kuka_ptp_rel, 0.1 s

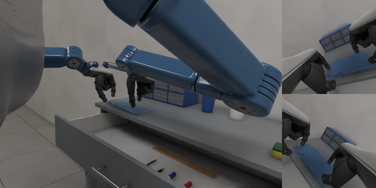R joints 26 57 -41 126 11 -82 78, 684 -351 219, 25 -2 -97, 88 -41 24, 27, tips 21 33 176, 22 100 178, 9 62 105, -14 57 94, -30 56 84. L joints 64 16 -81 93 29 -51 59, 768 -202 216, 14 -26 -95, -84 48 -26, 28, tips 21 -32 176, 22 -101 178, 9 -62 105, -14 -57 94, -30 -55 85. Torso joints 399. Camera -266 -347 449, 98 -3 -20, -1 -100 5

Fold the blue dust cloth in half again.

R: PTP_REL {A1 0.77, A2 1.19, A3 0.38, A4 -1.73, A5 4.31, A6 4.51, A7 -3.72}
R: GRIP(27.3)
L: PTP_REL {A1 -0.28, A2 -1.00, A3 0.56, A4 0.14, A5 -0.96, A6 -3.33, A7 2.40}
L: GRIP(27.3)
